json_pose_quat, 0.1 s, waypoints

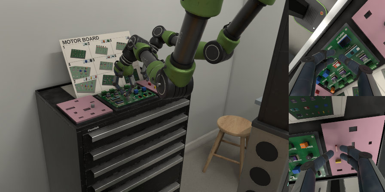R 614 -190 59, -1 -3 -100, -16 -99 3, 14, tips 0 -16 145, 12 15 147, -12 15 147. L 559 46 66, -4 -3 -100, 85 52 -5, 10, tips 0 13 144, 12 -14 146, -12 -13 146. Base. Camera -286 844 593, 61 -67 -43, -73 -68 3
{"right": {"position": [0.614, -0.190, 0.059], "rotation": [0.017, 0.996, -0.082, -0.003], "gripper": 0.014, "thumb": [0.000, -0.016, 0.145], "index": [0.012, 0.015, 0.147], "middle": [-0.012, 0.015, 0.147]}, "left": {"position": [0.559, 0.046, 0.066], "rotation": [0.011, -0.489, -0.872, 0.023], "gripper": 0.010, "thumb": [0.000, 0.013, 0.144], "index": [0.012, -0.014, 0.146], "middle": [-0.012, -0.013, 0.146]}, "base": [0.000, 0.000, 0.000]}

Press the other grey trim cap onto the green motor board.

{"right": {"position": [0.615, -0.190, 0.059], "rotation": [0.019, 0.997, -0.077, -0.001], "thumb": [0.000, -0.017, 0.145], "middle": [-0.012, 0.014, 0.146]}, "left": {"position": [0.639, 0.117, 0.081], "rotation": [0.012, -0.566, -0.824, 0.019], "gripper": 0.019, "thumb": [0.000, 0.019, 0.145], "index": [0.012, -0.018, 0.147], "middle": [-0.012, -0.017, 0.147]}, "base": [0.000, -0.001, 0.000]}
